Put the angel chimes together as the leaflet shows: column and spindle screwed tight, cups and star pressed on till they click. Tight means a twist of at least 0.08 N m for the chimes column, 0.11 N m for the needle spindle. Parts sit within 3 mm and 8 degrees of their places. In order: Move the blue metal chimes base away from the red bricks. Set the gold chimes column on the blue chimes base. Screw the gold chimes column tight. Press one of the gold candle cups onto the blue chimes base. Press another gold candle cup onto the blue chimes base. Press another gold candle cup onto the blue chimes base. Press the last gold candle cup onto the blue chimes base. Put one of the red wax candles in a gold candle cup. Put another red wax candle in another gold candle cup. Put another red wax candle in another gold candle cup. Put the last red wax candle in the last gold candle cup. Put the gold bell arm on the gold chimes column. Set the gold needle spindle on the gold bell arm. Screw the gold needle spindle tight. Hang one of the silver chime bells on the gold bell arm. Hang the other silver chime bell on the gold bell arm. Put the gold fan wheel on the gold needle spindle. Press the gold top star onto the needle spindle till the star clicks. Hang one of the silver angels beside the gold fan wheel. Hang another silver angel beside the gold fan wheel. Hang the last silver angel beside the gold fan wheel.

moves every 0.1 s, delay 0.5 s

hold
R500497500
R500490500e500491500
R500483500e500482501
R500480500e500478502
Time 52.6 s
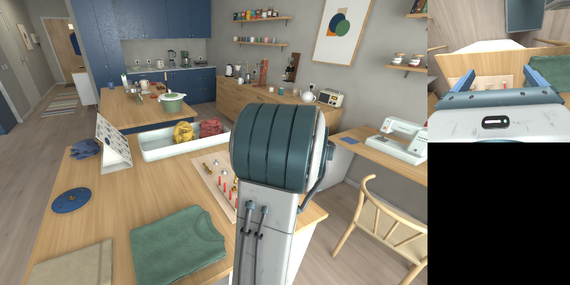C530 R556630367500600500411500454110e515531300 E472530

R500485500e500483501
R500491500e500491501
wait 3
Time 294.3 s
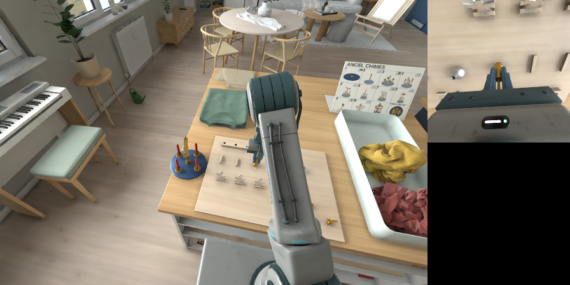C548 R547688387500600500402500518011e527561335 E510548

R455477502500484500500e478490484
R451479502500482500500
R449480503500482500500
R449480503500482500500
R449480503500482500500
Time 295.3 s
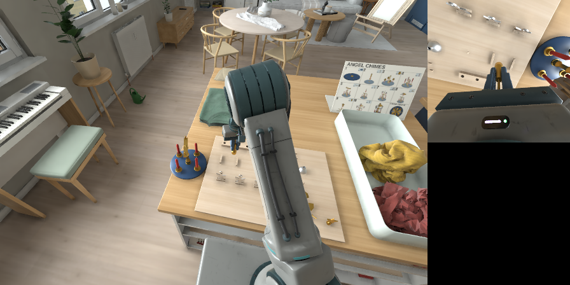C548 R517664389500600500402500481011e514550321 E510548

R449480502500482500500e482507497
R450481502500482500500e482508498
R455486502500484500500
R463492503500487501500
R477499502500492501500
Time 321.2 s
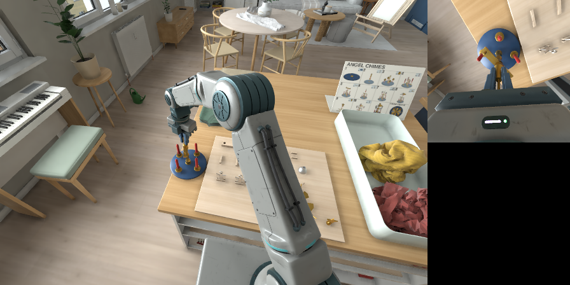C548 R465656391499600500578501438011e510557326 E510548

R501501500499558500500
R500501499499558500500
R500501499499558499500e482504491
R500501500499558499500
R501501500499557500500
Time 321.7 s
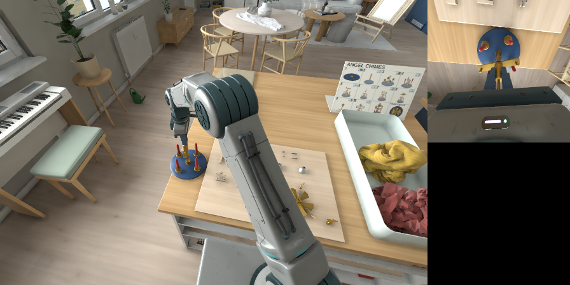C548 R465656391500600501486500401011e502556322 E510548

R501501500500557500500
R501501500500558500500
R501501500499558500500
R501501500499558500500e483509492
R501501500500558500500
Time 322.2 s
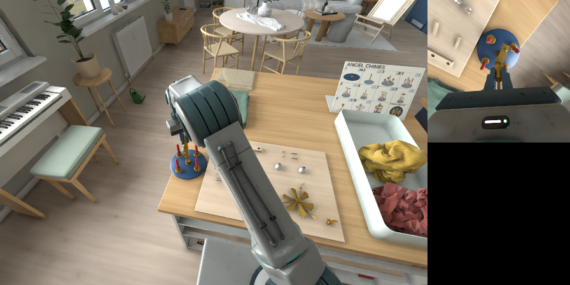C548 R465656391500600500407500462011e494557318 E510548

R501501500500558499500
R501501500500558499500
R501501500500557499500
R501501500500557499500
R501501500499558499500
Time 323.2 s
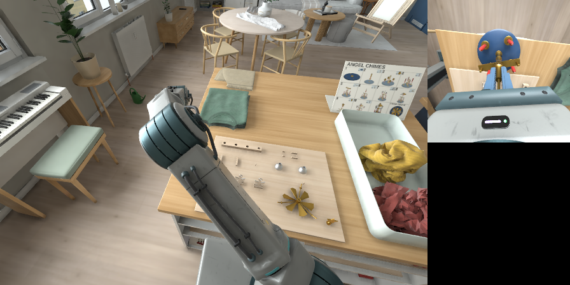C548 R465656390500600500512500599011e479564310 E510548

hold
hold
R501501500500500500514
R501501500500500500511
R501501500
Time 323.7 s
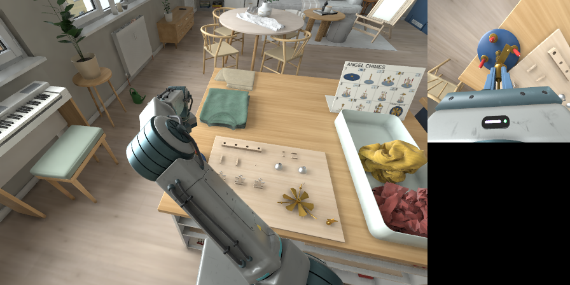C548 R465656390500600501581500558011e473569307 E510548

hold
R500500500500488500500
R500500500500467500500
R500499500500451500500e510492505
R500499500500445500500
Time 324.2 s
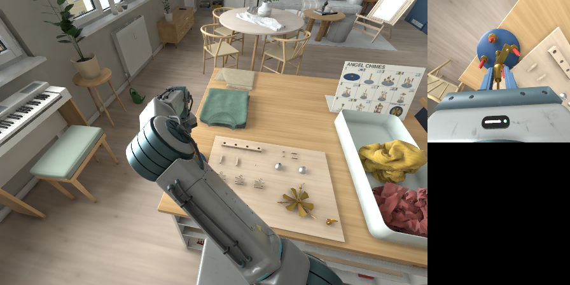C548 R465657390500600501581500558022e472569307 E510548

R500500500500444500500
R500500500500444501500
R501499500500445500500
R501499500500445500500e511493505
R499500499500445500500
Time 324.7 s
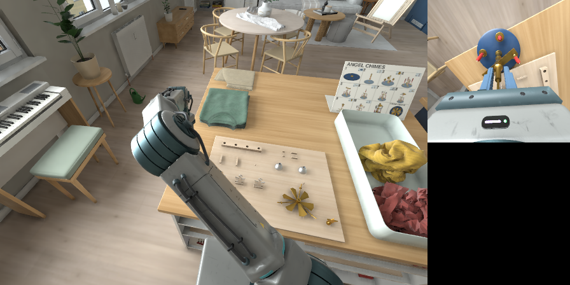C548 R465657390500600500544500590022e475567309 E510548

R499500499500445500500
R501499500500444500500
R501499500500444501500
R500500500500445501500
R500500500500445500500
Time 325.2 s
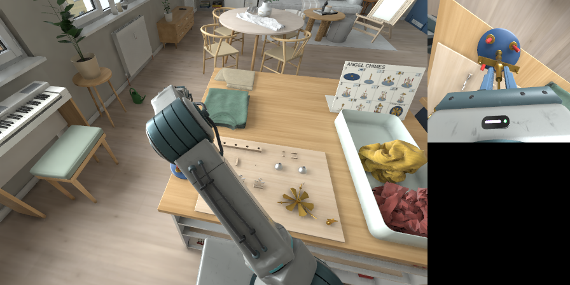C548 R465657391500600500448500585022e482562312 E510548

R500500500500445500500e511497507
R500499500500445500500
R500500500500445500500
R500500500500444500500
R501500500500444500500
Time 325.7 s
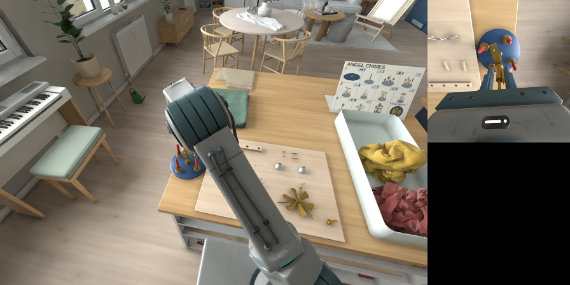C548 R465657390499600500400499502022e490558315 E510548

R500499500500445500500
R500499500500445500500
R500500500500445501500e512499506
R500500500500445501500
R500500499500445500500
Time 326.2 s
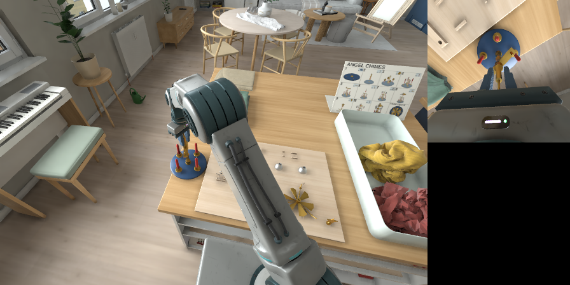C548 R465657390500600500444500417022e497557319 E510548

R500500499500445500500
R501500500500445500500
R500500500500444501500
R500500500500444501500
R500500500500457500500
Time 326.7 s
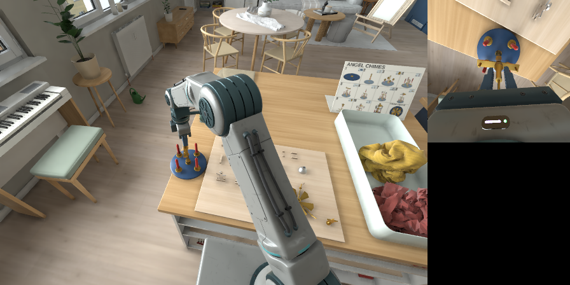C548 R465657390500600500539500408022e504556323 E510548

R500500500500478500500
hold
hold
hold
R500499500500500500478
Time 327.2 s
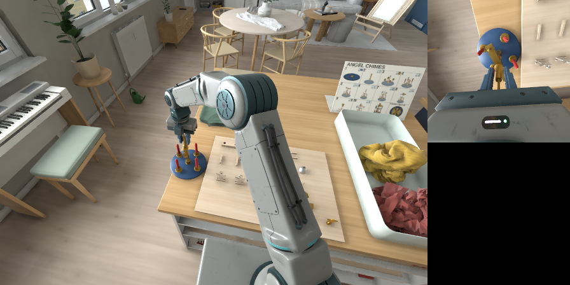C548 R465657390500600500598500482022e512557328 E510548

hold
hold
hold
R500500500500513500500
R500500500500535500500
R500500500500551500500e485496490
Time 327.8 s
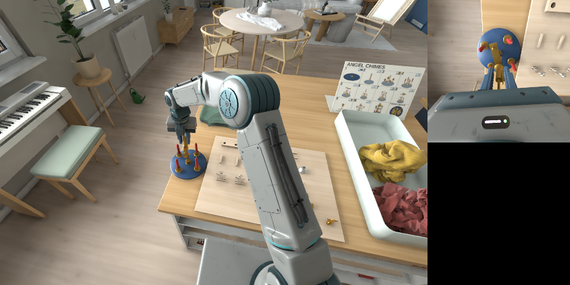C548 R465657390500600500600500493016e513558329 E510548

R500500500500556500500
R500500500500557499500
R501500500500557499500
R501500500500557499500
R501500500500557499500
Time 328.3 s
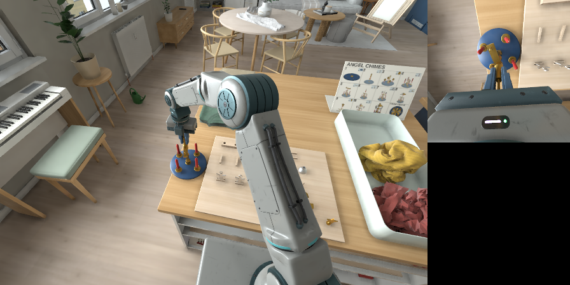C548 R465657390500600500596500471011e512558328 E510548

R501500500500557499500
R501500499499557499500
R501500499499557499500e482503491
R501501499499557499500
R501501499500557499500
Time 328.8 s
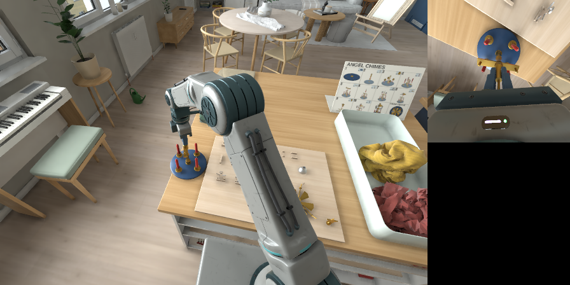C548 R465657391499600500525500403011e504556323 E510548

R501501500500557500500
R501501500499557500500
R501501499499557500500
R501501499500557500500e483506492
R501501500500557500500
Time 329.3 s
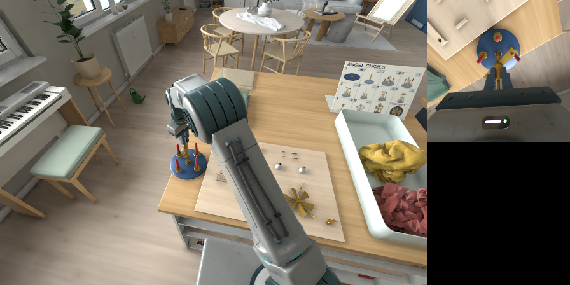C548 R465657390500600500430500428011e496557319 E510548

R501501500499557499500
R501501500499557500500
R501501500500557500500
R501501500500557499500
R501501500500558499500e483511493
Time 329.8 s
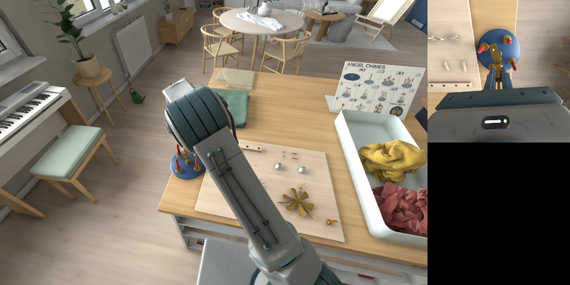C548 R465657390500600500403499522011e488559315 E510548

R501501500500558499500
R501501500500557499500
R501501500499557499500
R501501500500545500500
R501501500500523500500
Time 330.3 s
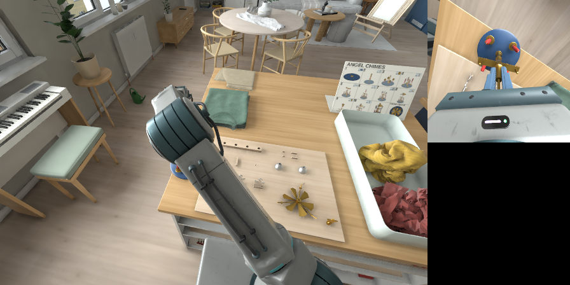C548 R465657391499600500469500595011e481563312 E510548

hold
hold
R501501500500500500515
R501501500500500500510
hold
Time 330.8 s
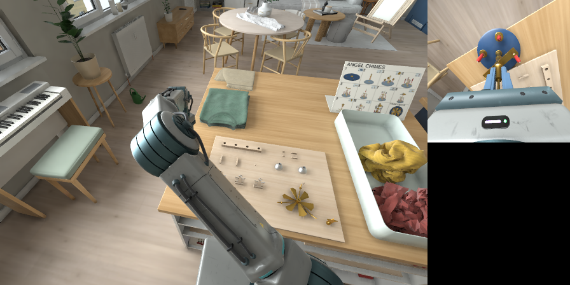C548 R465657390500600501561500579012e474567308 E510548

hold
R500500500499496500500
R500500500500479500500e502500502
R500500500500461500500
R500499500500452500500
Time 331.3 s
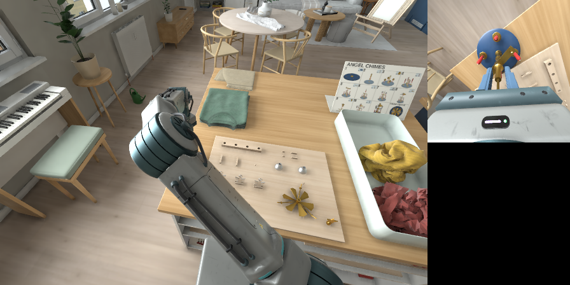C548 R465657390500600501566500575022e474568308 E510548

R500499500500450500500
R500500500500449500500
R500500499500449500500
R500499500500449501500
R500499500500449501500e511493505
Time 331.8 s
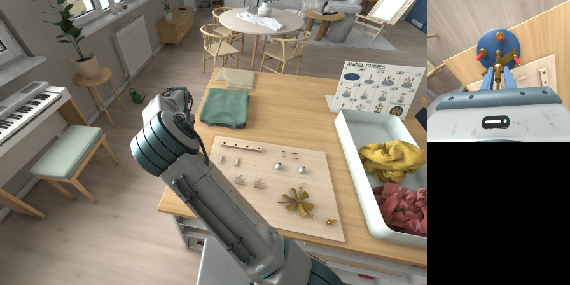C548 R465657390500600500542500591022e475567309 E510548

R500500500500449500500
R500500500500453500500
R500500500500470500500
hold
R500500499500498500500
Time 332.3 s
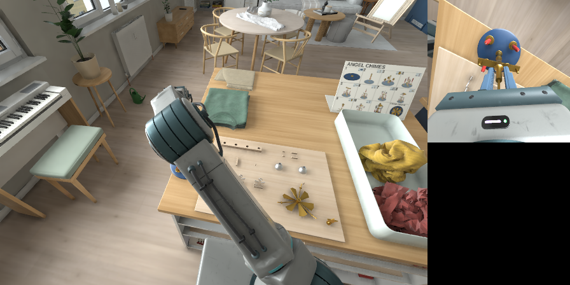C548 R465657390500600500454500589022e482562312 E510548

hold
hold
hold
hold
R500500500500500500478
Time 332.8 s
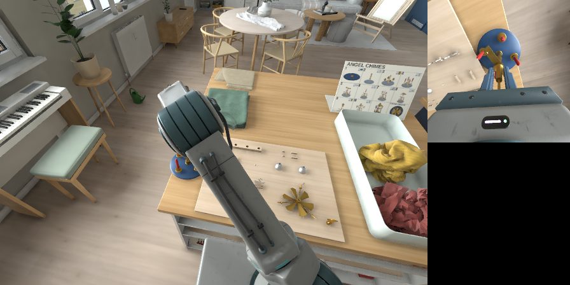C548 R465657390500600500410500544022e486560314 E510548

hold
hold
hold
R501500500500507500500
R501500500500518500500
R501500500500527500500
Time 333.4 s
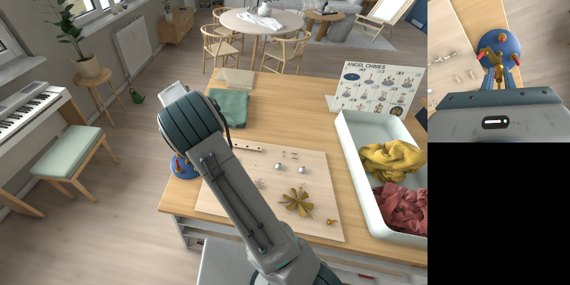C548 R465657390500600500410500544011e486560314 E510548

R501500500500530500500
R500500500500524500500
R500500499500512500500
hold
hold
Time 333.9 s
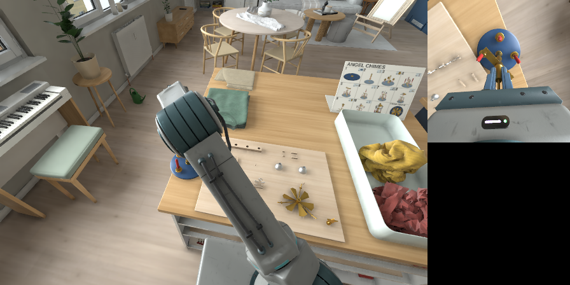C548 R465657391500600500418500558012e486560314 E510548

R500500500500500500525
hold
hold
hold
hold
R500500500498499501500
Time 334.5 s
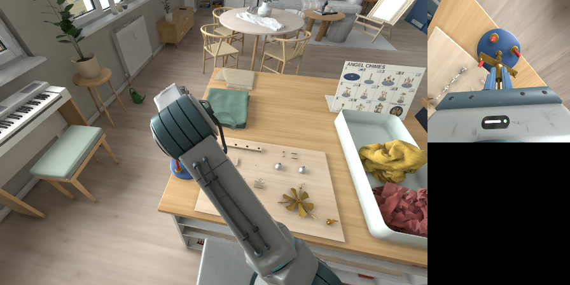C548 R465657390500600500437499577011e484561313 E510548

R500501500496497503500
R501504500493494507500
R501505500490493509500
R500505500489491511500
R499505500488491512500
R500505500488491512500
